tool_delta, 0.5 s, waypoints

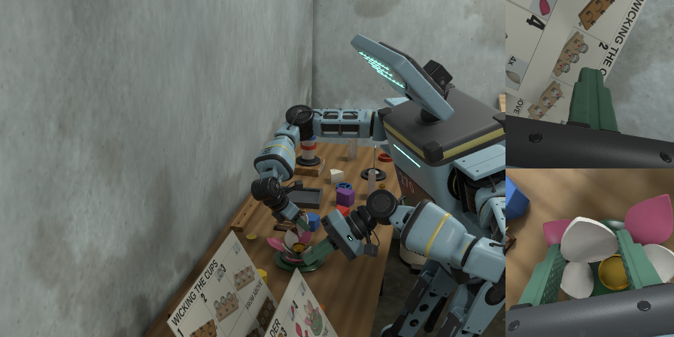R 135 973 1751, 55 78 31, 50 -1 -86, 51. L 111 754 1192, -82 57 -10, -56 -82 -8, 0. Base. Camera 1096, -1 40 92, 100 2 0

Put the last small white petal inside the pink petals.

R502518525502498499490 L500500500 B500500500
